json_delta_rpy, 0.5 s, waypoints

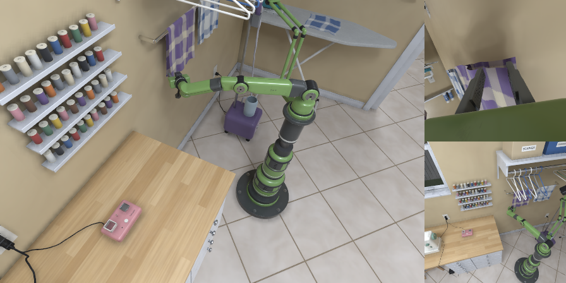R 551 -469 951, 4 -96 -26, 100 4 0, 44. Camera 816 718 1866, -26 -56 -78, -94 35 6

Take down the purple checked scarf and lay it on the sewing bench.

{"arm": {"position": {"x": 0.0, "y": -2.1, "z": -0.2}, "grip": 0.04}}
